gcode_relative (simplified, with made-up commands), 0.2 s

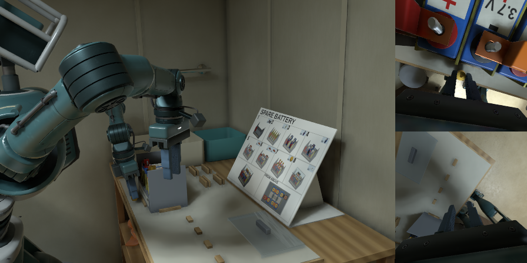R 366 -209 1000, -2 1 -100, -71 -70 1, 28. L 319 124 824, 13 1 -99, 10 -100 1, 20. Base. Camera 158 -999 1289, 32 92 -23, 94 -34 -5

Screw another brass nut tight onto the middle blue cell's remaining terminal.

T2 G91 G1 X1.0 Y-1.0 Z36.1 A0.0 B0.0 C1.3 S0.0
